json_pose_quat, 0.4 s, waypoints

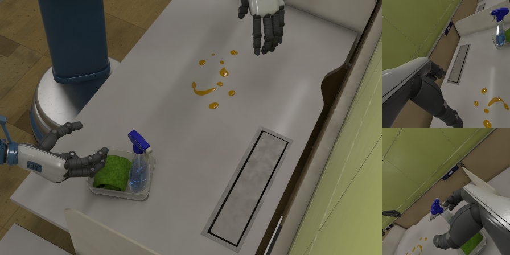R 874 -86 253, -43 87 -23, 90 42 -8, 94, tips 21 8 176, 34 123 178, 9 124 178, -14 57 94, -30 55 84. L 633 490 310, 0 0 -100, -100 0 0, 136, tips 21 15 175, 30 -148 177, 6 -149 178, -18 -150 173, -40 -147 146. Camera 1705 -138 1493, -53 23 -82, 30 95 7
{"right": {"position": [0.874, -0.086, 0.253], "rotation": [0.539, -0.443, -0.649, -0.305], "gripper": 0.094, "thumb": [0.021, 0.008, 0.176], "index": [0.034, 0.123, 0.178], "middle": [0.009, 0.124, 0.178], "ring": [-0.014, 0.057, 0.094], "little": [-0.030, 0.055, 0.084]}, "left": {"position": [0.633, 0.490, 0.310], "rotation": [0.001, 0.707, -0.707, 0.000], "gripper": 0.136, "thumb": [0.021, 0.015, 0.175], "index": [0.030, -0.148, 0.177], "middle": [0.006, -0.149, 0.178], "ring": [-0.018, -0.150, 0.173], "little": [-0.040, -0.147, 0.146]}}

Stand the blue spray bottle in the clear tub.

{"done": true}
